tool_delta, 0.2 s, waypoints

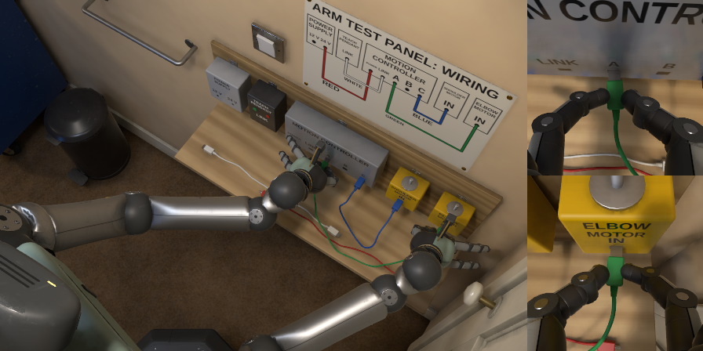R 344 1258 418, 38 74 56, 86 -5 -51, 9, tips 0 -14 144, 23 103 128, 0 13 146, -23 102 129. L 84 1260 598, 37 73 58, 81 5 -58, 9, tips 0 15 143, 23 -104 128, 0 -12 145, -23 -103 129. Base. Camera 1395, -4 91 42, 100 5 0

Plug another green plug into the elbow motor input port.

R504500505500500500491t500526486i500499501m500461474r500500500 L505500505500500500491t500476487i500500500m500537475r500500500 B500500500
